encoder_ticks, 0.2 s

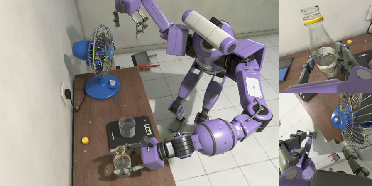R joints 60 138 12 92 139 -115 27, 419 -342 1161, 0 0 -100, 0 -100 0, 128. L joints 124 53 -75 65 -62 28 -27, 902 -61 932, 55 -73 -40, -79 -61 2, 58. Torso joints 208. Camera 1118 170 1662, -56 -36 -74, -54 84 0
2736,3617,2182,3098,3630,734,2353,128,3463,2647,1196,2784,1342,2370,1739,58,208

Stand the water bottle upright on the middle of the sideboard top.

2736,3617,2182,3099,3630,734,2353,128,3444,2640,1195,2783,1331,2348,1724,39,208
